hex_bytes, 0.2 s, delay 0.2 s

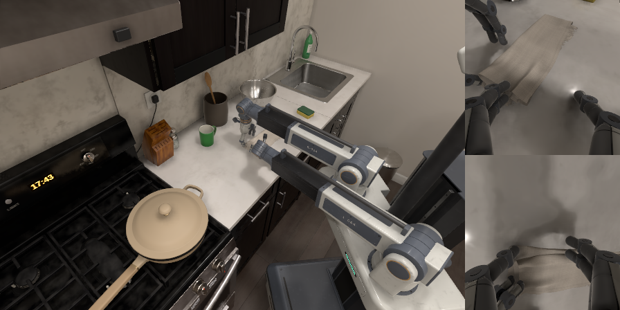R 104 926 1093, 12 98 18, 51 -22 83, 72, tips 0 -45 145, 12 44 147, -12 44 147. L 187 932 995, 20 70 68, 95 2 -30, 102, tips 0 59 145, 12 -58 147, -12 -62 146. Camera 952, 2 69 72, 100 -2 0

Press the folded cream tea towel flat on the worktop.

80080180080080080067580080080080080080080080080080481180380080080038580080080080080080080082C80A
